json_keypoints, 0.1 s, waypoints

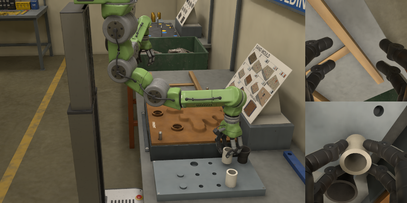R 512 -339 94, 0 0 -100, -50 86 0, 19, tips 19 -18 145, 18 17 146, -18 18 146, -18 -19 146. L 206 551 192, 0 0 -100, -80 59 0, 63, tips 18 39 146, 18 -40 146, -18 -39 146, -18 39 147. Base. Camera 116 -1481 891, 6 90 -43, 100 -7 0
{"right": {"points": [512.3, -338.8, 214.1, 521.9, -355.4, 94.0, 502.4, -322.0, 94.1], "thumb": [19.3, -17.5, 145.5], "index": [18.4, 17.1, 145.6], "middle": [-18.4, 18.1, 145.5], "ring": [-18.4, -19.4, 145.7]}, "left": {"points": [206.6, 550.4, 311.9, 173.1, 575.3, 192.0, 239.7, 526.1, 191.8], "thumb": [18.1, 38.9, 146.4], "index": [18.4, -39.8, 146.5], "middle": [-18.4, -39.3, 146.5], "ring": [-18.4, 39.2, 146.6]}, "base": [0.0, 0.0, 0.000]}

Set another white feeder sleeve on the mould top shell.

{"right": {"points": [511.9, -337.0, 257.4, 517.8, -347.3, 137.4, 505.8, -326.6, 137.4], "thumb": [18.6, -3.3, 139.6], "index": [18.4, -3.5, 136.8], "middle": [-18.4, -3.3, 136.7], "ring": [-18.4, 2.6, 136.5]}, "left": {"points": [206.7, 550.5, 311.7, 173.2, 575.5, 191.8, 240.0, 526.2, 191.6], "thumb": [19.1, 39.2, 146.4], "index": [18.4, -40.3, 146.5], "middle": [-18.4, -40.1, 146.4], "ring": [-18.4, 40.1, 146.6]}, "base": [0.0, 0.3, 0.000]}
